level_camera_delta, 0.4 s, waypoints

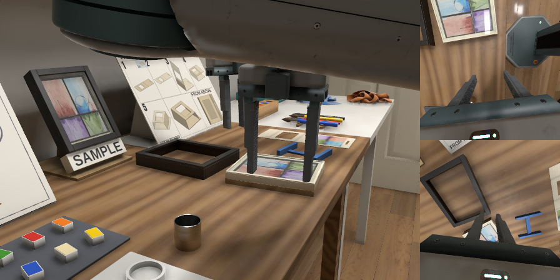R 61 203 920, 4 100 -9, 90 0 44, 34. L 111 205 581, 0 100 3, 92 1 -40, 80. Base. Camera 297, 0 26 97, 100 1 0

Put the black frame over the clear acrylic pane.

R423521532509439507500 L501498483496501500500 B500500500
